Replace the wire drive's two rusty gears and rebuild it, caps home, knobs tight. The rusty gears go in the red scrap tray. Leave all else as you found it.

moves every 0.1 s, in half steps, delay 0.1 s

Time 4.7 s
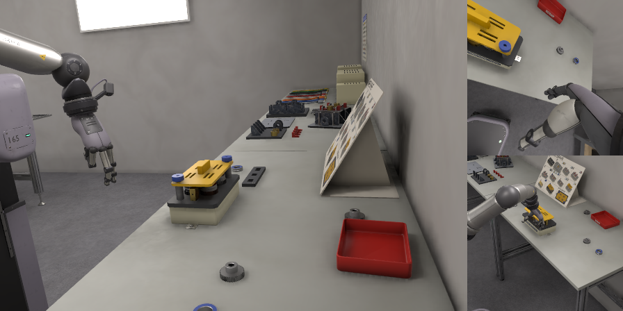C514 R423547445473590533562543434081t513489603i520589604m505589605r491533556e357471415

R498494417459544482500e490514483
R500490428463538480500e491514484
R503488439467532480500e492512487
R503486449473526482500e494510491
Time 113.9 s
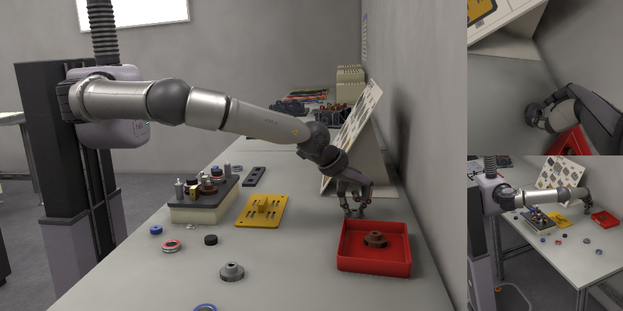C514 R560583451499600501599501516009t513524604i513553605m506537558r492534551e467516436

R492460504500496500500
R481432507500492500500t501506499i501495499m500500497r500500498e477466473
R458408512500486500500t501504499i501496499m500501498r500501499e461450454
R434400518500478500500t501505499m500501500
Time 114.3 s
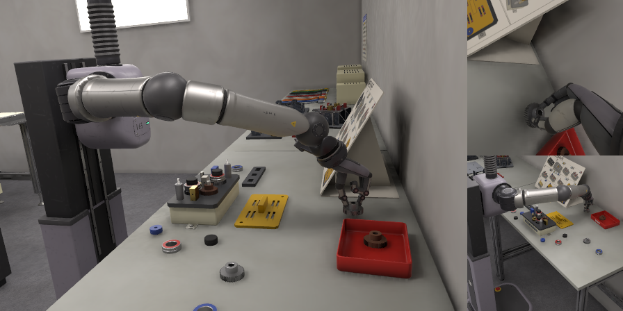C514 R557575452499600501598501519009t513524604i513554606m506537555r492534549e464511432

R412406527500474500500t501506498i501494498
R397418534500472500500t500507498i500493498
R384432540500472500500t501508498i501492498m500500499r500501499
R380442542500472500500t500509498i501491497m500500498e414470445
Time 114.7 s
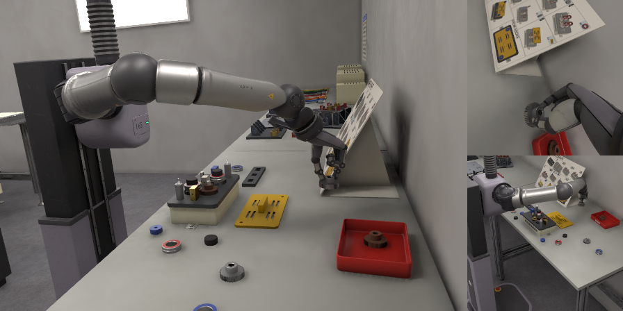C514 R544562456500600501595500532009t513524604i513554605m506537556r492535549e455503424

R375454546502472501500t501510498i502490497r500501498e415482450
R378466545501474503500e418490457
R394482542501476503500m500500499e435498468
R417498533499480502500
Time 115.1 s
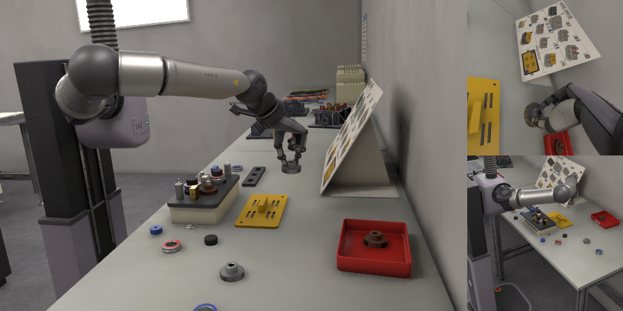C514 R522554463500600501588500547009t513524604i513553605m506537554r492536547e438499414

R451504522
hold
hold
hold
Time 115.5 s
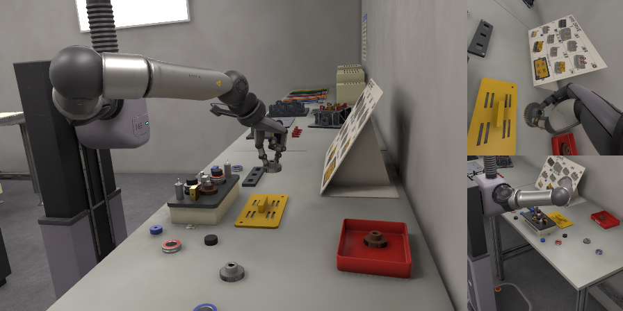C514 R516555466500600500585500552009t513524604i513553605m506537553r492536547e435499413

hold
hold
B499500500
R499498502 B493502500
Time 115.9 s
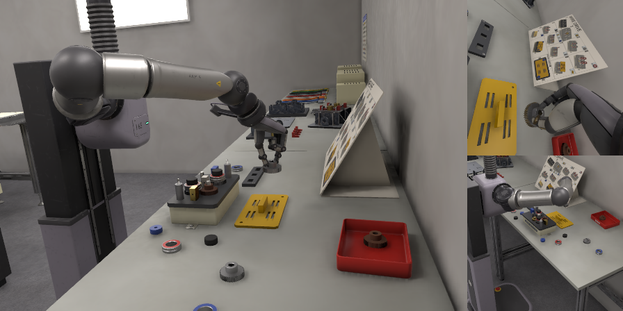C514 R516555466499600500585500552008t513524604i513553605m506537553r492536547e435499413

B481506500
R495496504500500500500 B467511500
R490492508 B454514500
B446517499
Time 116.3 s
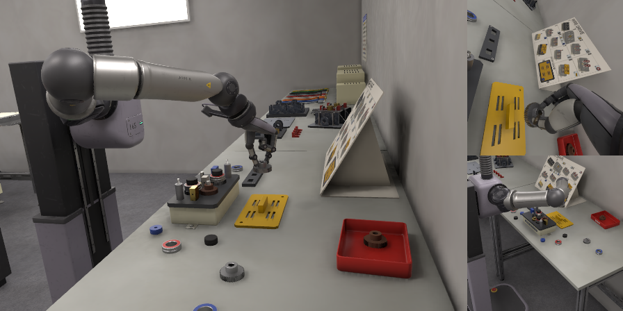C514 R508556471499600501585501552008t513524604i513553605m506537553r492536547e429499417

B441518499
B440519499
B442518500
B448516500
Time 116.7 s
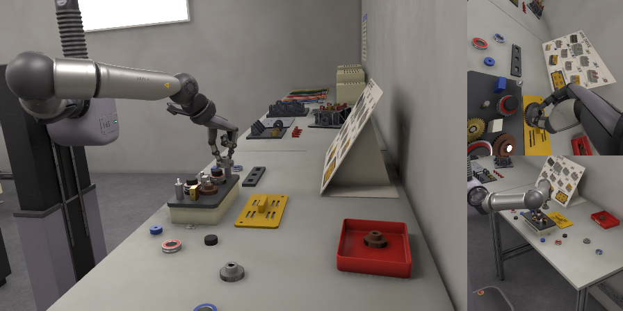C514 R483555486499600501585501552008t513524604i513553605m506537553r492536547e403499434

B458512500
B470509500
B484505500
hold
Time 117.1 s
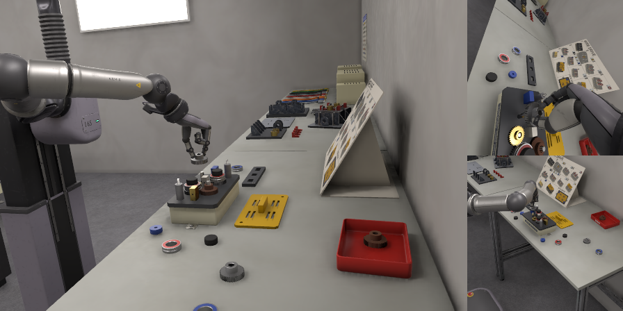C514 R471555494499600500585500552008t513524604i513553605m506537553r492536547e390499441

hold
hold
hold
hold
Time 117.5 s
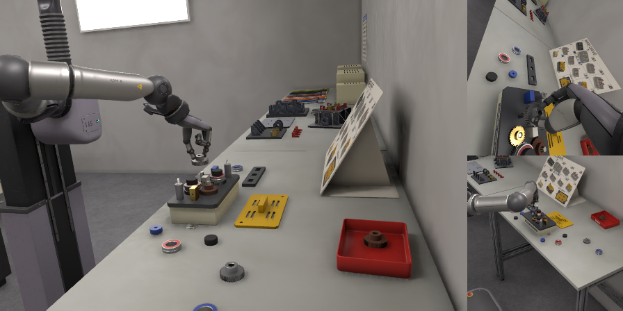C514 R472555494499600501585501552008t513524604i513553605m506537553r492536547e391499441

hold
R503500507
R504502508
R503504509
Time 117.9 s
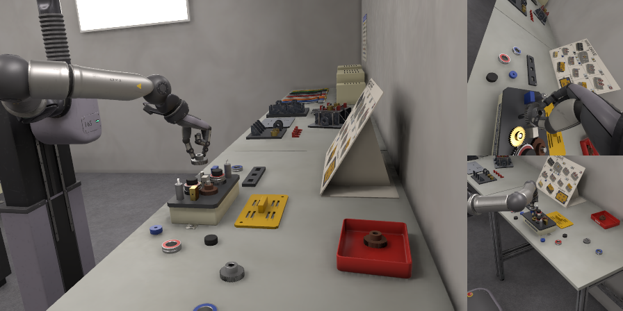C514 R472555494499600501585501552008t513524604i513553605m506537553r492536547e391499441

R501508506
R499510504
R499514502
R499514502
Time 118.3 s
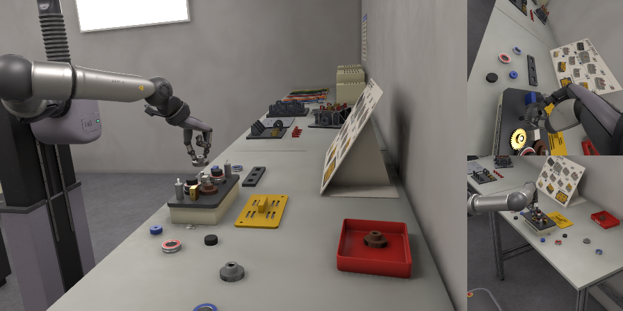C514 R472557495499600501585501552008t513524604i513553605m506537553r492536547e392499441

R499514502
R499512502t502510497i500492497
R499512502
R499512502
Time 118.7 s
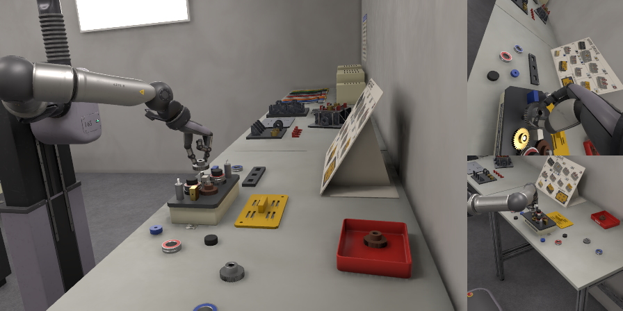C514 R472560495499600501585501552008t514525604i513554605m506537553r492536547e392500442

R499514502
R499514502
R499514502
R501512503
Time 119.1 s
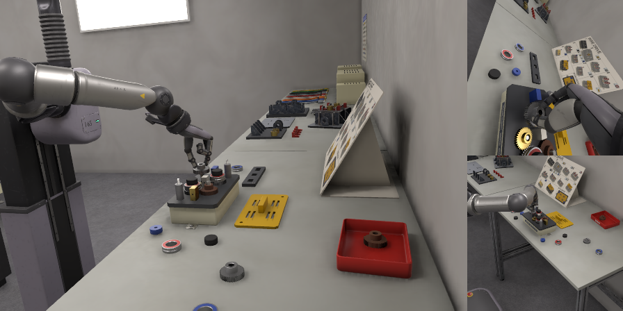C514 R472562495499600501585501552008t515525604i513554605m506537553r492536547e393501442

R501512503
R499512502
R499514502
R499514502t499509498i501490498
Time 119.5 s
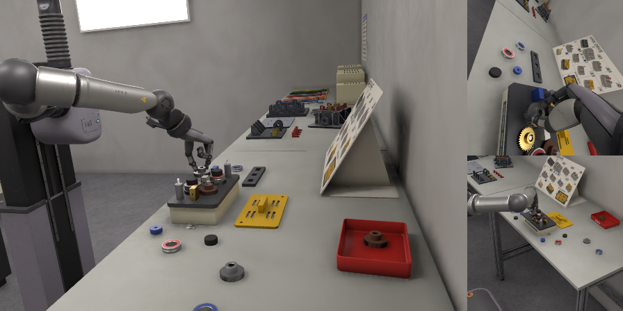C514 R472565495499600501585501552008t515525604i513554605m506537553r492536547e393502442

R499514502
R499512502
R499512502
R499512502
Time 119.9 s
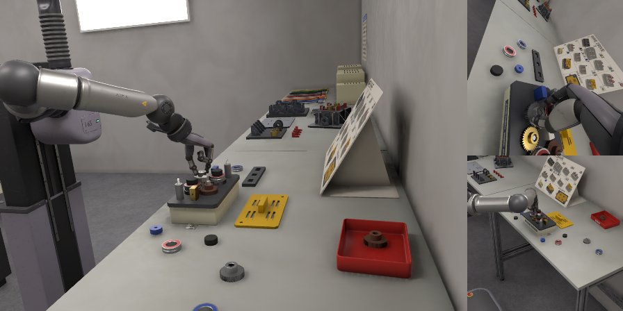C514 R472567495499600501585501552008t514525604i513554606m506537553r492536547e394502442

R499514502
R499510502
hold
hold
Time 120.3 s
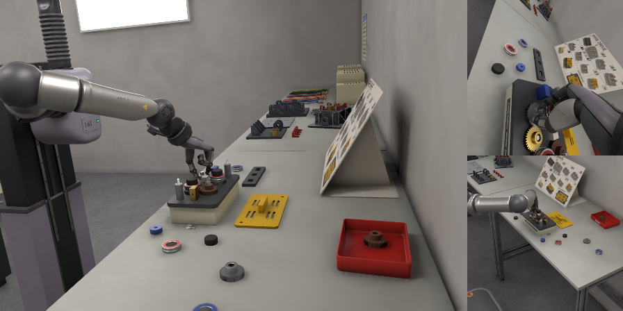C514 R472569495499600501585500552008t514525604i513554606m506537553r492536547e394503442

R499500502t500508497i501491497
R501502503t500503499i501496499
Rt500499500i500501500
R501498503t500498500i500502500
R500474500t500497500i500503500
R502450497t500496500i500504500e486490495
R507436476500498500500t500496500i500504500m500499503r500499503
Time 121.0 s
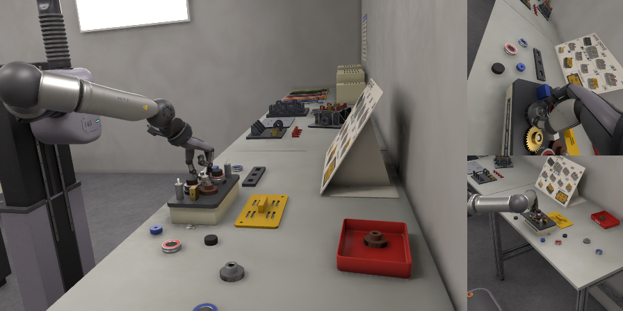C514 R472569495499600501585501552012t514523604i513556605m506537553r492536547e394503442

R512442453500496500500m500499506r500498505
R520466424t499499500i500501500m499499507r500498505
R526490409500496500500r500499505
R522514414500496500500m500500504
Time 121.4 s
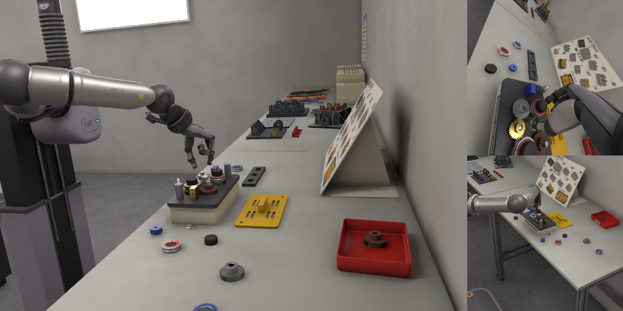C514 R475559486499600501585500553016t513519604i513560606m505536559r492534552e390502440

R517524432m500500502
R510520461r500500501
R505510482m500501501
hold
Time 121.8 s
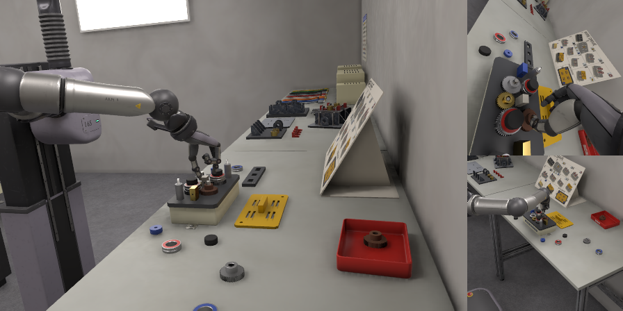C514 R478563475499600501584500555016t513519604i513560606m505536562r492534555e389505439

hold
hold
R499502502
R499506502
R499518502
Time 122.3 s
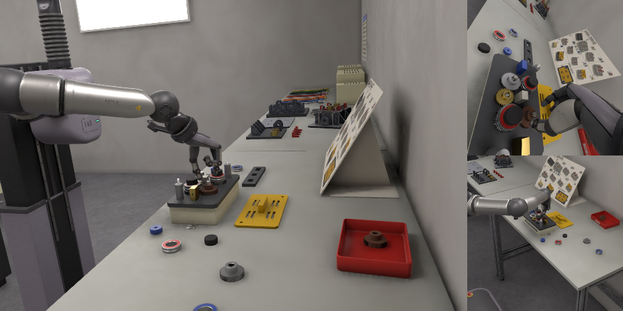C514 R478563474499600501584500555017t513519604i513560606m505537562r492534555e389505439

R499530502
R501534503
R501530503
R501520503
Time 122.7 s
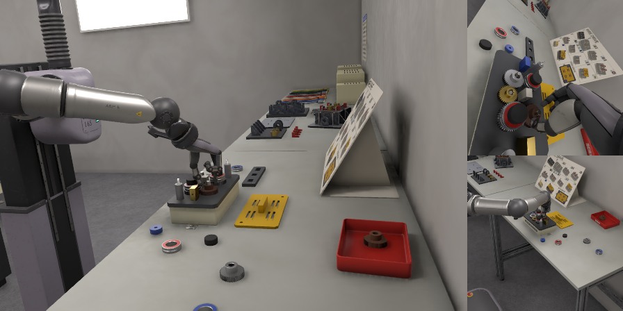C514 R478568474499600501584500555017t513519604i513560606m505537562r492534555e390506440

R499510502
Re497510498
hold
hold
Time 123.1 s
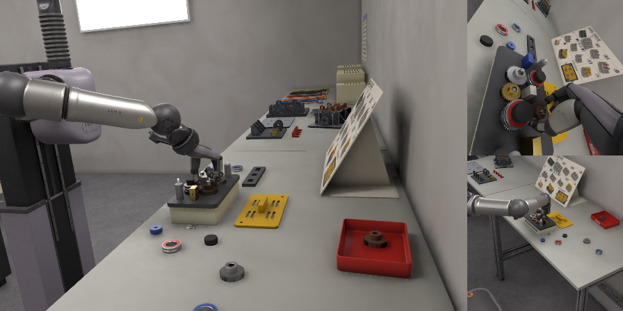C514 R478570474499600501584500555017t513519604i513560606m505537562r492534555e390508439

hold
hold
R499496502
R500496500
hold
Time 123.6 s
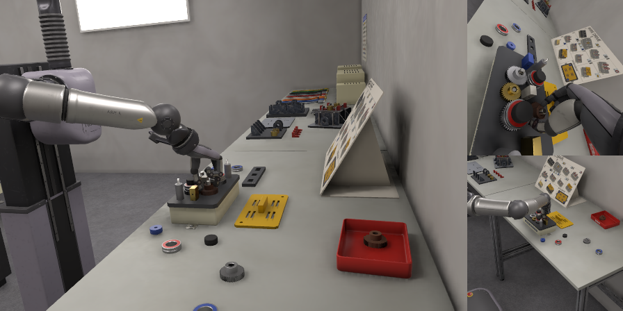C514 R478570474499600501584500555017t513519604i513560606m505537562r492534555e390508439

hold
R499498502
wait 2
R499498502t500505500i500494500
hold
Ri500494500
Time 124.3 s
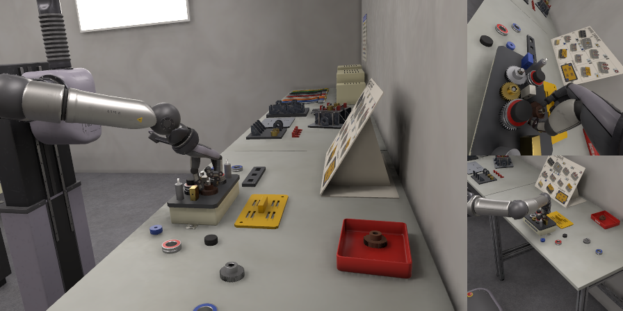C514 R478569474499600501584500555013t513521604i513558606m505537562r492534555e390508439

Rt500504500i500496500
Rt500501500i500499499
Rt500503499i501494498
Rt501507498i502490497m500500497r500500498
Rt501509497i502488497
Rr500500497
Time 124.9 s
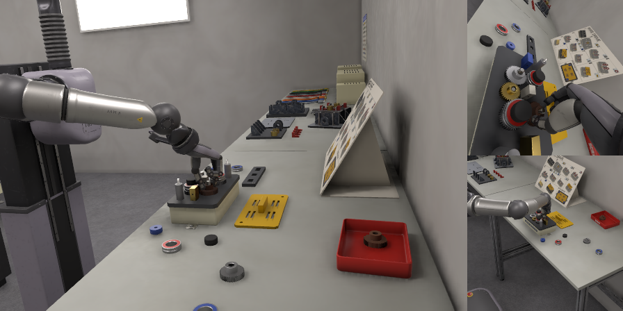C514 R478569474499600501584500555008t513524604i513554605m505537560r492534554e390508439

Rm500500497
R499496502i501490497r500500498
R498492503m500500497r500500498
R498474503
R498450503m500500497r500500498
